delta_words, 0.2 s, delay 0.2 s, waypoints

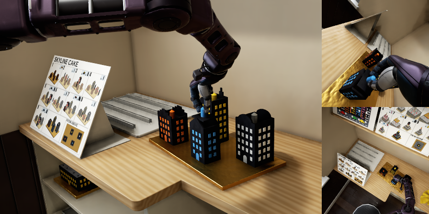R 90 322 953, 7 100 5, -50 -1 87, 11, tips 13 24 105, 20 48 105, 6 49 105, -8 34 54, -18 33 49. Base. Camera 486, -2 31 95, 100 8 0

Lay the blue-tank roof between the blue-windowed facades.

R down 14 near 1 tipaway 0 close 4t500502500i500499500m500498499r500500500l500500500 B499500500
